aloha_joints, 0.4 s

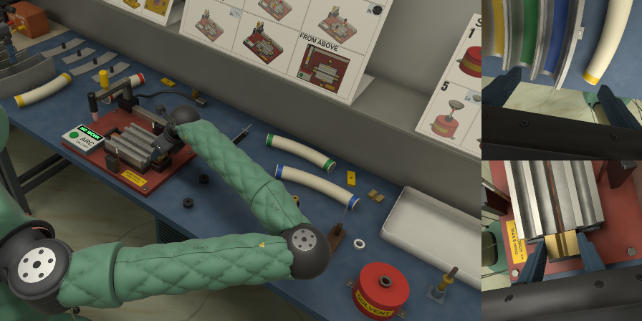R joints 104 52 -93 129 -70 62 -18, 572 -62 81, -2 50 -87, 100 5 0, 43. L joints -54 86 81 114 99 -116 22, 507 651 167, 0 0 -100, 0 -100 0, 110. Torso joints 472. Camera -111 -808 992, 62 40 -68, 60 -79 8
[-0.941, 1.501, 1.419, 1.989, 1.734, -2.018, 0.388, 1.00, 1.814, 0.908, -1.617, 2.253, -1.217, 1.087, -0.314, 0.39, 0.472]

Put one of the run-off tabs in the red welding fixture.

[-0.941, 1.501, 1.419, 1.989, 1.733, -2.017, 0.388, 1.00, 1.811, 0.908, -1.642, 2.257, -1.234, 1.067, -0.318, 0.34, 0.473]
